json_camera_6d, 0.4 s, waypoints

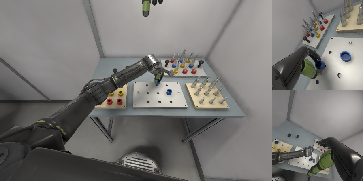R 32 -216 249, 0 63 77, 18 -76 62, 96, tips 15 -12 123, 21 106 124, 4 106 125, -13 107 122, -28 104 102. L 146 -68 677, 0 63 78, -59 63 -50, 27, tips 15 -24 124, 24 -66 126, 6 -65 125, -10 -43 56, -22 -42 51. Base. Camera 551, 0 -63 -77
{"right": {"position": [0.032, -0.216, 0.249], "rotation": [-0.983, -0.140, 0.116, 0.182, -0.761, 0.623], "gripper": 0.096, "thumb": [0.015, -0.012, 0.123], "index": [0.021, 0.106, 0.124], "middle": [0.004, 0.106, 0.125], "ring": [-0.013, 0.107, 0.122], "little": [-0.028, 0.104, 0.102]}, "left": {"position": [0.146, -0.068, 0.677], "rotation": [0.804, 0.461, -0.377, -0.595, 0.626, -0.504], "gripper": 0.027, "thumb": [0.015, -0.024, 0.124], "index": [0.024, -0.066, 0.126], "middle": [0.006, -0.065, 0.125], "ring": [-0.010, -0.043, 0.056], "little": [-0.022, -0.042, 0.051]}, "base": [0.000, 0.000, 0.000]}

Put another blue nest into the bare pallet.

{"right": {"position": [0.031, -0.216, 0.249], "rotation": [-0.983, -0.140, 0.116, 0.182, -0.761, 0.623], "gripper": 0.096, "thumb": [0.015, -0.012, 0.123], "index": [0.021, 0.106, 0.124], "middle": [0.004, 0.106, 0.125], "ring": [-0.013, 0.107, 0.122], "little": [-0.028, 0.104, 0.102]}, "left": {"position": [0.148, -0.065, 0.682], "rotation": [0.804, 0.459, -0.378, -0.594, 0.630, -0.501], "gripper": 0.012, "thumb": [0.016, -0.040, 0.120], "index": [0.023, -0.056, 0.123], "middle": [0.006, -0.059, 0.122], "ring": [-0.010, -0.043, 0.056], "little": [-0.021, -0.041, 0.052]}, "base": [0.000, 0.000, 0.000]}
